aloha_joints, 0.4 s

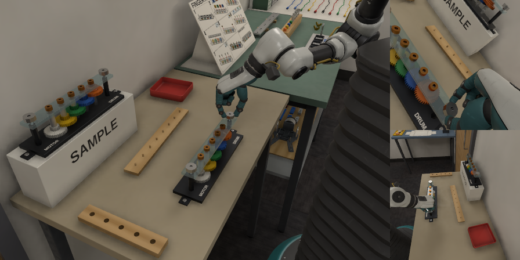R joints -26 22 125 -6 -69 45, 307 -347 91, 0 0 -100, 87 -49 0, 10, tips 12 28 124, 17 62 126, 7 44 73, -10 40 66, -21 40 60. Torso joints 450. Base. Camera 765 300 608, -38 -71 -59, -88 47 0
[-0.456, 0.387, 2.178, -0.101, -1.211, 0.787, 0.11, 0.012, 0.028, 0.124, 0.017, 0.062, 0.126, 0.007, 0.044, 0.073, -0.010, 0.040, 0.066, -0.021, 0.040, 0.060, 0.450, 0.000, 0.000, 0.000]

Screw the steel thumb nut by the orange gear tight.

[-0.455, 0.385, 2.179, -0.102, -1.213, 0.786, 0.18, 0.016, 0.022, 0.125, 0.015, 0.067, 0.126, 0.007, 0.044, 0.073, -0.010, 0.040, 0.066, -0.021, 0.040, 0.060, 0.450, 0.000, 0.000, 0.000]
